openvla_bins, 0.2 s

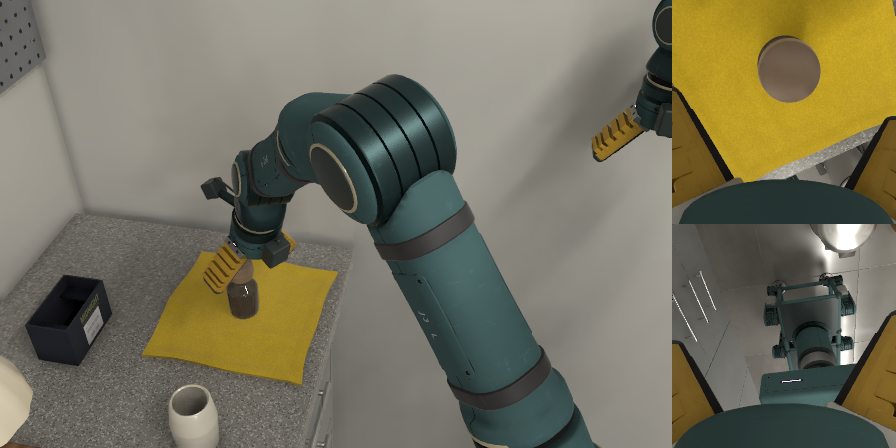R 419 -84 916, 0 79 62, 98 12 -16, 87. L -127 62 1002, -19 62 76, 73 -42 53, 87. Camera 782, 0 -79 -62

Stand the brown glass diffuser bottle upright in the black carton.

128 128 128 128 128 128 254 117 129 144 132 125 132 254
